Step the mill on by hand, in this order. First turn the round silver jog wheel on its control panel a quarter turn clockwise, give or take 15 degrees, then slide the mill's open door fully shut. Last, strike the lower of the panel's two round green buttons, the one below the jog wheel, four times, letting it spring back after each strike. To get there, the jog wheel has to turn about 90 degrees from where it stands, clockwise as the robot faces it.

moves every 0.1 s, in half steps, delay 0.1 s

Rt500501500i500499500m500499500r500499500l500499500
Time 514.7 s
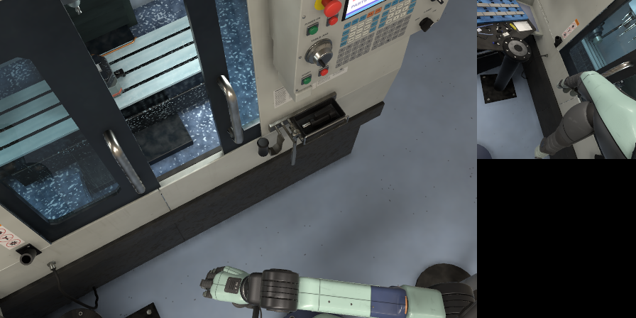C565 R476794294500600500405500530096t515488623i521606624m504606625r487607622l472604602e595771282

R510496513503500503500t500512501i500488501m500488500r500488500l500491505
R524492533507500510500t500511501i500487501l500492504
R545484559511500517500t500514501i500487501m500488500r500489500
R562478582517500523500t500504500i500499500m500494500r500494500l501493503
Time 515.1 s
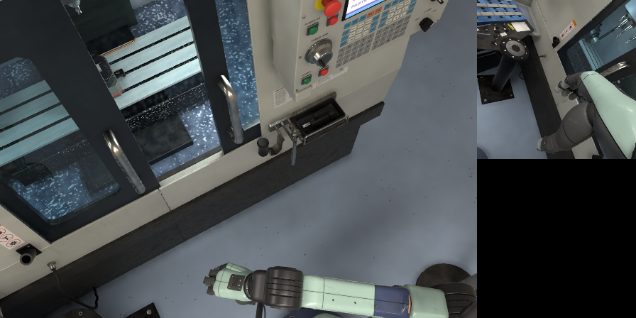C565 R479793298496600503405495530079t515500624i521592626m504594625r488595622l472595607e599773282

R572474598520500525500t500510501i500496500m500498500r500493500l500496502
R578472606523502528500t500505500m500495500r500495500l500496501e583574510
R581472609521504530500m500495500r500496500e581578513
R581472609523504531500i500497500m500495500
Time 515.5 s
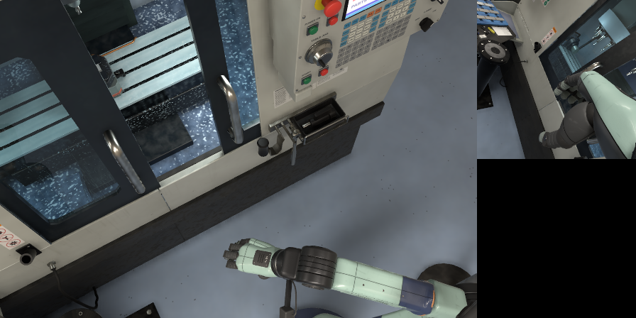C565 R491788315481597515407477529066t515508625i521589626m504589625r488588622l473589609e612785283

R578472609521506533500t500509500i500494500
R578472609521506533500t500499500i500501500m500499500
R576472610521508533500t500498500i500500499
R576472610523508534500i500501500e549580516
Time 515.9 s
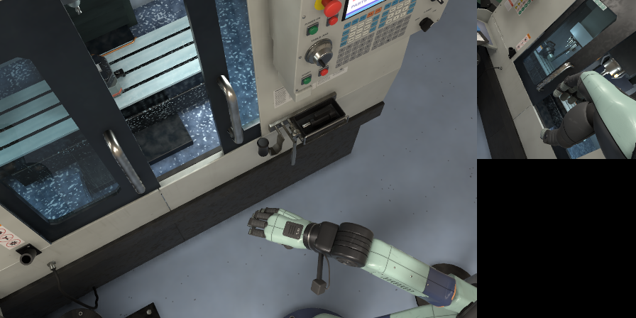C565 R503783334464589526414457527063t515509625i521587625m504586625r488587622l473589609e623798285

R575472612521510535500e544580518
R575472612521512535500e540578520
R572472612521514535500e534574520
R571472613521516535500e528570520
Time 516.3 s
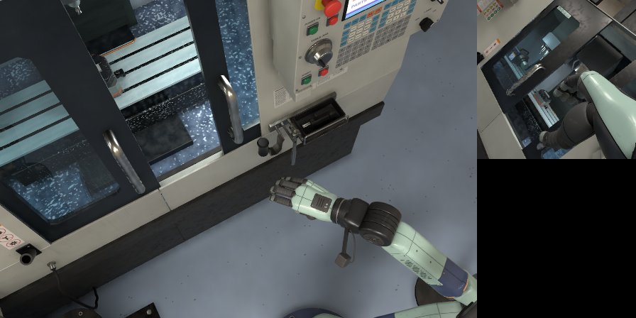C565 R515778352449577539426438526064t515507625i521586626m504586625r488587622l473589609e630810288

R571472613521518535500e524566521
R568472613523518537500
R566472612523520537500
R564472612523522537500
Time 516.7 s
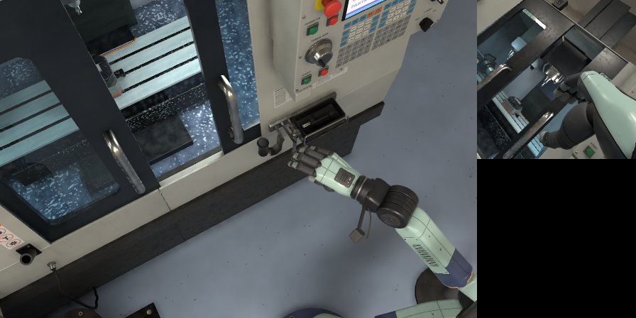C565 R526773371440560553443421524064t515507625i521586626m504586625r488587622l473589609e633821292

R562472610523522537500
R561472609523524537500
R555474606523524537500
R552474603524526535500
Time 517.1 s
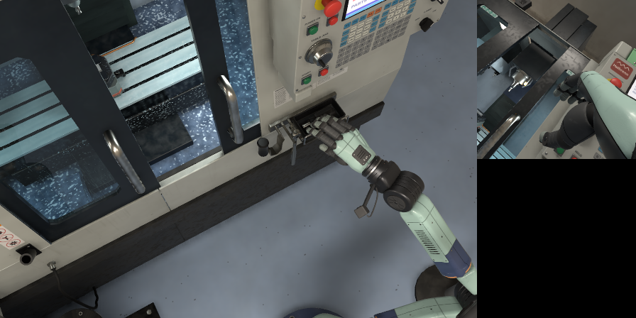C565 R534768387437542565461410520064t515507625i521586626m504586625r488587622l473589609e634826295

R548474602523528534500
R545474599523528534500
R542476596524528533500
R541476592524528533500
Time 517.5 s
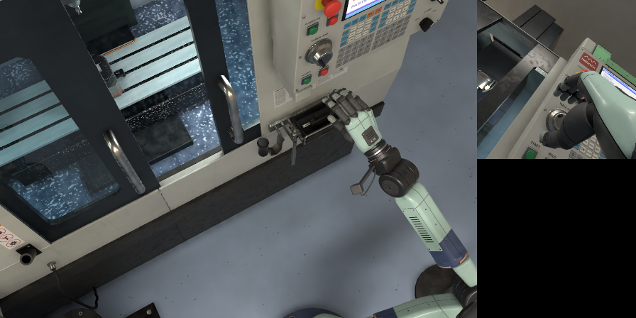C565 R543762407443518580484402511064t515507625i521586626m504586625r488587622l473589609e632825298

R535480581521526527500
R530482566517524523500
R521488547513518516500
hold
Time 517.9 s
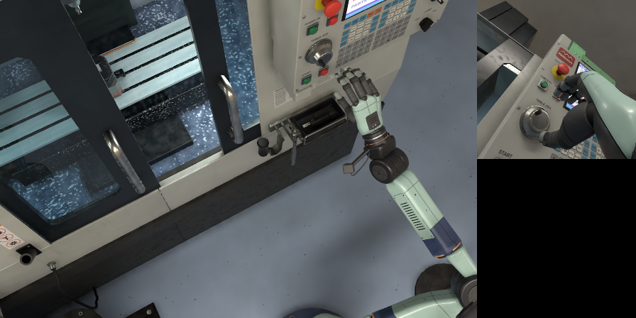C565 R549758419452502588498400501064t515507625i521586626m504586625r488587622l473589609e628817301

hold
hold
hold
R499500504
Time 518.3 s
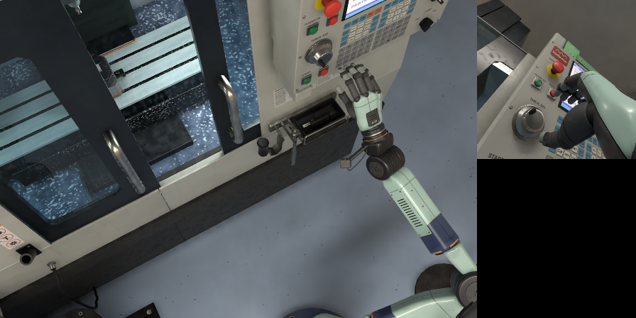C565 R550758420454500589500400500064t515507625i521586626m504586625r488587622l473589609e628815301

R490500516
R480500534
R469502551
R462504564
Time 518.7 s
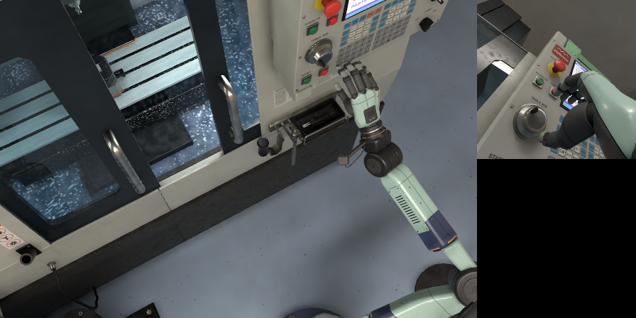C565 R547758424454500589500400500064t515507625i521586626m504586625r488587622l473589609e626815306

R463502562
R467502555
R475500545
R479500538
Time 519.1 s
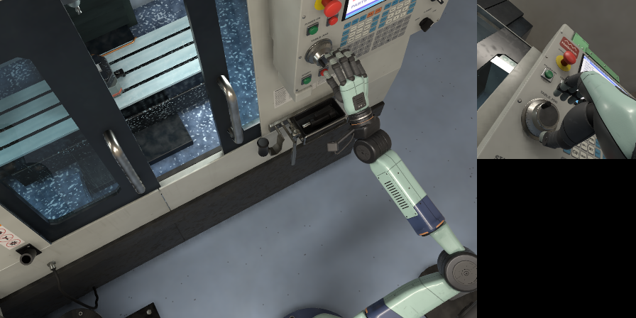C565 R542758434454500589500400500064t515507625i521586626m504586625r488587622l473589609e621815315

R487500527
hold
hold
Rt500505500i500495500m500494500r500494500l500493500
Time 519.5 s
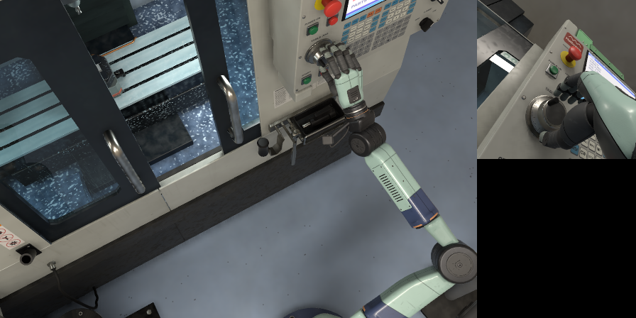C565 R540758437454500589500400500064t515507625i521586626m504586625r488587622l473589609e619816319

R500500500t500511500i500489500m500488500r500488500l500487500
Rt500511500i500488500m500488500r500488500l500488500
Rt500510500i500490500m500495500r500494500l500495500
Rt500499500i500499500r500495500l500496500
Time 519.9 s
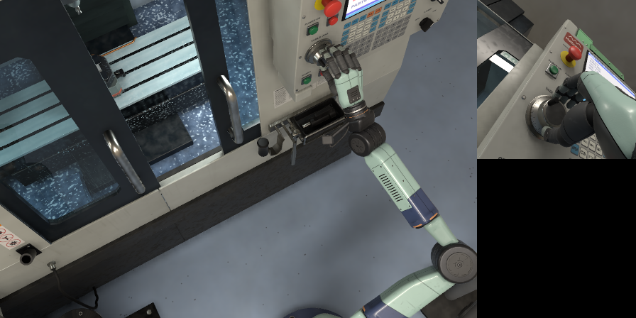C565 R540758437454500589500400500046t515515625i521577626m504577626r488575622l473576609e619815319

Rt500507499i500496499m500498499
Rt501515497i500492498m500495498
Rt501521496i500489498m500494498
Rm500493498
Rt501521496i499486498m500491499r500497500l500497500
